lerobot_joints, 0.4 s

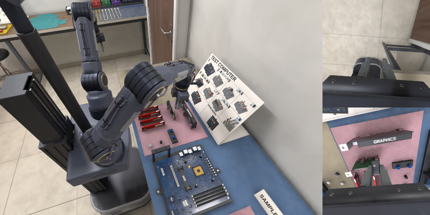R joints -18 39 11 88 -23 70 43, 456 -38 122, -10 1 -99, -6 -100 0, 18. L joints 68 16 -22 79 6 66 0, 101 680 133, 0 0 -100, 100 -1 0, 29. Torso joints 505. Base. Camera 206 -588 770, 18 64 -74, 95 -30 -2
{"right_j1.pos": -18.1, "right_j2.pos": 39.5, "right_j3.pos": 11.0, "right_j4.pos": 87.9, "right_j5.pos": -23.0, "right_j6.pos": 69.7, "right_j7.pos": 43.4, "right_grip.pos": 16, "left_j1.pos": 67.7, "left_j2.pos": 15.8, "left_j3.pos": -22.0, "left_j4.pos": 79.0, "left_j5.pos": 5.9, "left_j6.pos": 66.3, "left_j7.pos": 0.1, "left_grip.pos": 26, "t1.pos": 504.9, "forward.pos": 0.0, "left.pos": 0.0, "turn_left.pos": 0.0}

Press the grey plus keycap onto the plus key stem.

{"right_j1.pos": -30.4, "right_j2.pos": 46.1, "right_j3.pos": 13.1, "right_j4.pos": 84.6, "right_j5.pos": -20.3, "right_j6.pos": 70.7, "right_j7.pos": 54.9, "right_grip.pos": 14, "left_j1.pos": 67.7, "left_j2.pos": 15.7, "left_j3.pos": -22.0, "left_j4.pos": 79.0, "left_j5.pos": 5.9, "left_j6.pos": 66.3, "left_j7.pos": 0.1, "left_grip.pos": 26, "t1.pos": 504.9, "forward.pos": 0.0, "left.pos": 0.0, "turn_left.pos": 0.0}
